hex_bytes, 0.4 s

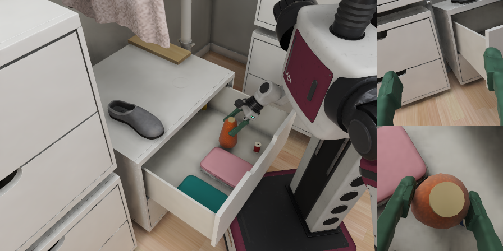R 179 896 864, -62 77 -12, -18 1 98, 59. L 130 788 216, -66 7 75, 75 -3 66, 100. Camera 1020, 1 72 69, 100 -1 0

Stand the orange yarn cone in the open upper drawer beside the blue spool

72B7FD8FE7F97FD8078A28008008017FF800800000
